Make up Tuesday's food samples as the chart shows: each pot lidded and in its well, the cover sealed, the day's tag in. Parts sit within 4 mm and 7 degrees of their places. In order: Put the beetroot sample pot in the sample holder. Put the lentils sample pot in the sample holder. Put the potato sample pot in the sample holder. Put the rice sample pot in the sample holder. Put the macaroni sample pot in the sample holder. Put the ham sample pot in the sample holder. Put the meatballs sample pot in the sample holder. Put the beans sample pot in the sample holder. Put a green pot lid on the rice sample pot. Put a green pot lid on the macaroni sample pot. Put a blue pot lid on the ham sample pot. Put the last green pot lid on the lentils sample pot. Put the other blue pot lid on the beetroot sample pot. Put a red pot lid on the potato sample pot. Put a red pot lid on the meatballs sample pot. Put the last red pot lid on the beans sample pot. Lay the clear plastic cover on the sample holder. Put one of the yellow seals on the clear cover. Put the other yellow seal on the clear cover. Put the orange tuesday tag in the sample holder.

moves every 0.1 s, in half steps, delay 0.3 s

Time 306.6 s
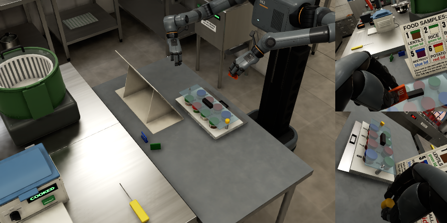C543 R502801668500600499514499401013t517531623i525562624m506560624r486543556e549773760 L568769601469592526576508565000t516462623i524445625m506446625r486457556e685701584

R530504426498504501500 L495560528498510501500e463514491
R530506426498504501500 L494558526500508500500e464520489
R531510430498504501500 L494558524500508500500e464522489
R526522442 L493560520500510500500e465526491
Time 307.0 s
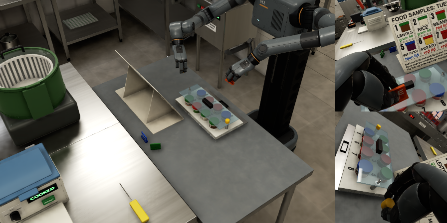C543 R509802652500600499511499401013t517531623i525562624m506560624r486543556e548775750 L566782607471592527580508559000t516462623i524445625m506446625r486457556e677703582

R520530456500502500500 L495560520500508500500e467530492
R510532475 L494560516500504500500
R505528488 L493560514
R501522498 L494556510
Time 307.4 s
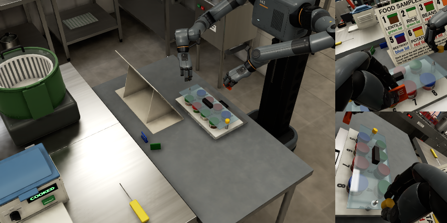C543 R515804637500600498508498400013t517531623i525562624m506560624r486543556e548776740 L565795612473592529584508553000t516462623i524445625m506446625r486457556e669708579

R500516500498500501500t501508498i500495499 L495548505
R500510500 L497536503
R500506500 L497526503
Rm500497499
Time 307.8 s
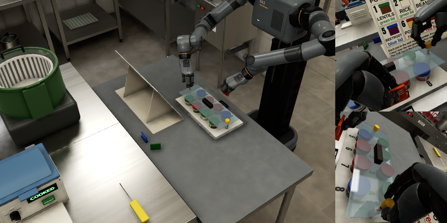C543 R517810634500600498508498400013t517531623i525562624m506560624r486543556e550778737 L563808615474592530585508552000t516462623i524445625m506446625r486457556e663716578

Rt501507498
Ri500496498m500498499
L502500499
Rt502510497i500494498m500496498r500500501
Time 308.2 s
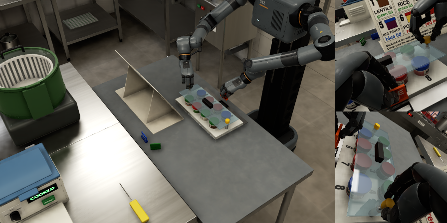C543 R516812634500600498508498400014t517531623i525562625m506560624r486543556e550778737 L563814616474592530585508552000t516462623i524445625m506446625r486457556e661721577

R502500501496500499500t502517495i499491498m500493497r500499501 L500500500
R505500503491500498500t503523492i499487496m500490495
R503502503
R502502501i499486495m500489495r500500499
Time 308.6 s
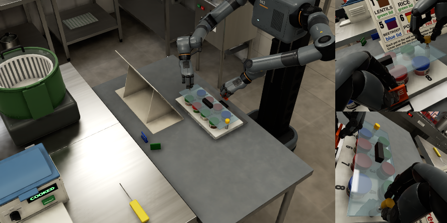C543 R517812634500600498508498400014t517531623i525562624m506560624r486543556e550778737 L563814616473592530585508552000t516462623i524445625m506446625r486457556e661721577

Rt502521493m500490496
R501502498t502520493i499487495r500501499
Rt502519494i499488496m500492497 Lt503485495
Rt502518494i499489496
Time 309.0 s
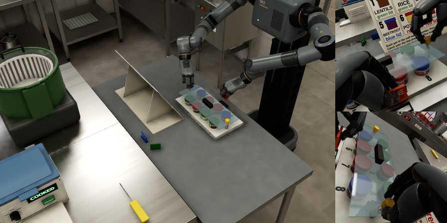C543 R517812634501600494508494400012t517532623i525562625m506560623r487542557e551779739 L563814616473592530585508552000t516462623i524445625m506446625r486457556e661721577

hold
Rt502517495i499490497m500493497
hold
Rt502516495
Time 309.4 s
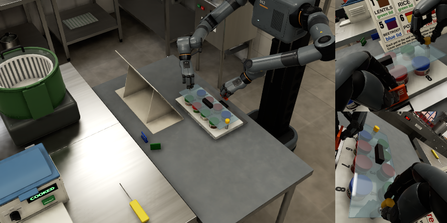C543 R517813634501600494508494400012t517532623i525561624m506559624r486543556e551780739 L563814616473592530585508552000t517462623i524445625m506446625r486457556e661721577

Rt502515495
R499502502498500499500i499491497m500494498
R497502503
R497502503499500498500
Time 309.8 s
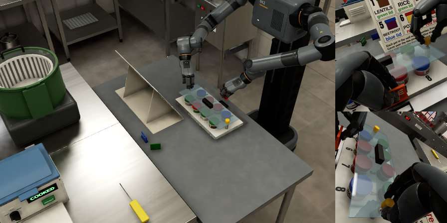C543 R517813634501600494508494400012t517532623i525561625m506559624r486543556e551780739 L563814616473592530585508552000t517462623i524445625m506446625r486457556e661721577

R498502501
R500504500
R501504498
R502506499
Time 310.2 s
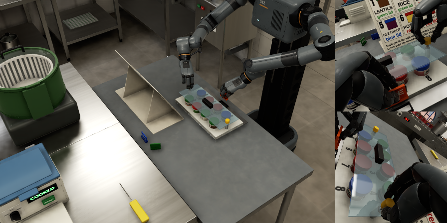C543 R517813634502600493508493401012t517532623i525562625m506560624r486543556e551780739 L563814616473592530585508552000t517462623i524445625m506446625r486457556e661721577

hold
R500506500
R500506500
hold
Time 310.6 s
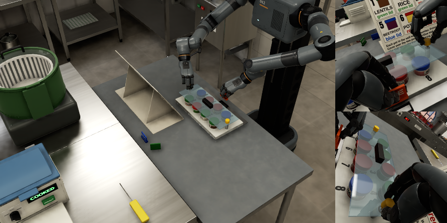C543 R517814634502600493508493401012t517532623i525562625m506560624r486543556e551780739 L563814616473592530585508552000t517462623i524445625m506446625r486457556e661721577

R502504499
hold
hold
hold
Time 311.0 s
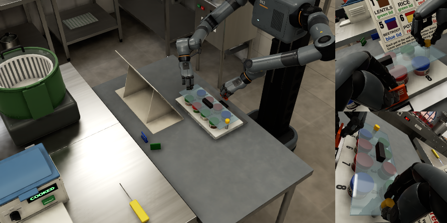C543 R517815634502600493508493401012t517532623i525562625m506560624r486543556e552780739 L563814616473592530585508552000t517462623i524445625m506446625r486457556e661721577

hold
R500500500
R500502500
R500504500
R500504500
R500504500
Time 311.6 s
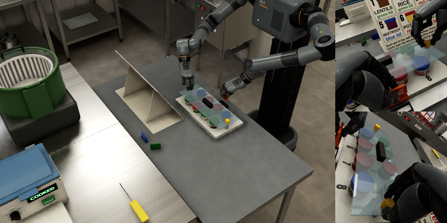C543 R517815634502600493508493401012t517532623i525562625m506560624r486543556e552780739 L563814616473592530585508552000t517462623i524445625m506446625r486457556e661721577

R500506500
hold
R501506502
R501508502
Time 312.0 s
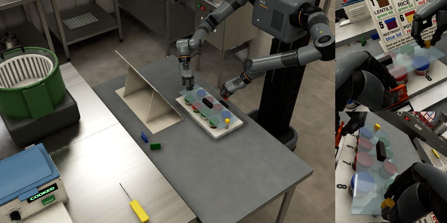C543 R517816634502600493508493401012t517532623i525561625m506560624r486543556e552780739 L563814616473592530585508552000t517462623i524445625m506446625r486457556e661721577

R500510500t501516496m500493497
hold
hold
hold
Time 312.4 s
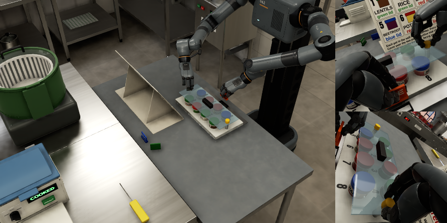C543 R517816634502600493508492401012t517532623i525561625m506559624r486543556e552780739 L563814616473592530585508552000t517462623i524445625m506446625r486457556e661721577

Rt501513496m500495498
R501510502i500492498
R499512502t501512496
R499514502
Rt502513496
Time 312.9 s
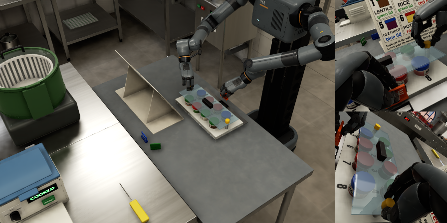C543 R517816634502600493508492401012t516532624i525561624m506559624r486543556e552780739 L563814616473592530585508552000t517462623i524445625m506446625r486457556e661721577

R500514500
R500516500t502515495i500491497m500494497
Rt502516495
R500516500m500494497
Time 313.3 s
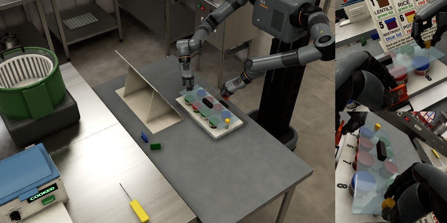C543 R517817634502600492508492401012t516531623i525561625m506559624r486543556e552781739 L563813616473592530585508552000t517462623i524445625m506446625r486457556e661721577

Rt503518494i499490496m500493497
hold
Rt503519494i499489496
R500516500t503520493m500492496
Rt503521493i499488496
R500512500
R500504500t503519494i499489496m500492497
R500502500t501509498i500495499m500496499
R500502500t500499500i500501500m500500499
Rm500501500
Rt500499500i500502500m500502500
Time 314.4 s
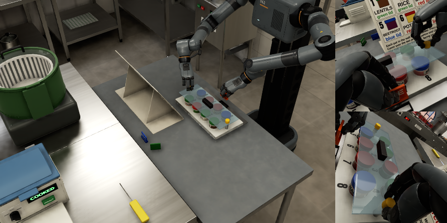C543 R517817634502600493508493401011t516532623i525561624m506559623r486543556e552781739 L563814616473592530585508552000t517462623i524445625m506446625r486457556e661721577

Rt500498500i500502500m500502500
Rt500497500i500504500m500504500
Rt500489500i501510500m500512500r500498504
Rt501486500i501510500m500512501r500497506
Rt501487500m500510501r500498507
